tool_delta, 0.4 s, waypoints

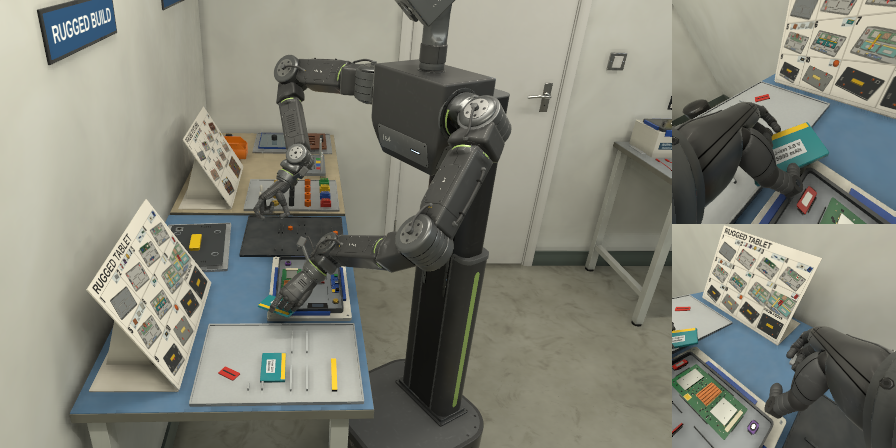R -160 713 1401, 11 89 -44, -97 -1 -26, 26, tips 14 13 91, 13 66 92, 6 37 63, -8 34 55, -18 33 50. L -120 819 1137, -48 85 24, 46 1 89, 32, tips 13 -9 93, 13 -70 92, 6 -38 52, -8 -36 47, -18 -35 43. Base. Camera 875, 1 46 89, 100 -3 0

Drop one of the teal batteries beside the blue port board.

R500500500500500500501t500500500i500500500m500500500r500500500l500500499 L486573492469500549485t500483496i502518495m500500500r500501501l500500500 B500500500
